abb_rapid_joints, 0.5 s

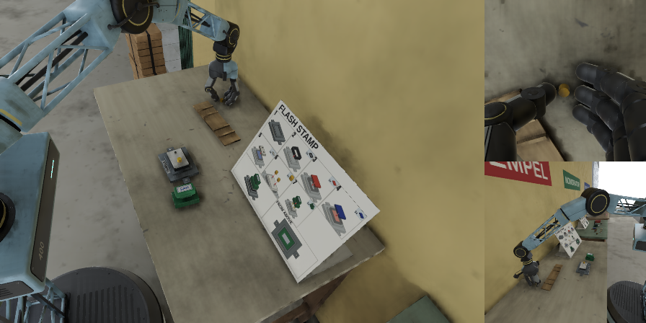R joints -50 72 -13 52 14 58 47, 699 627 824, 0 0 -100, 99 -15 0, 22, tips 0 -24 176, 30 21 178, 0 22 178, -30 21 178. Torso joints 555. Base. Camera 423 -394 1616, 24 62 -75, 96 -28 8
MoveAbsJ [-49.7,71.7,-12.6,51.9,14.2,57.9,46.6], vmax, fine, tool0;
g_MoveTo 22.2;
Set_thumb [0.0,-23.7,176.0];
Set_index [30.3,21.0,178.0];
Set_middle [0.0,21.8,178.3];
Set_ring [-30.3,21.4,178.3];
Set_torso [554.8];
Set_base [0.0,0.0,0.0];

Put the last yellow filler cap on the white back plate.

MoveAbsJ [-49.7,71.7,-12.6,52.0,14.2,57.7,46.7], vmax, fine, tool0;
g_MoveTo 10.3;
Set_thumb [0.0,-19.1,176.1];
Set_index [30.3,16.1,178.1];
Set_middle [0.0,16.1,178.3];
Set_ring [-30.3,16.0,178.3];
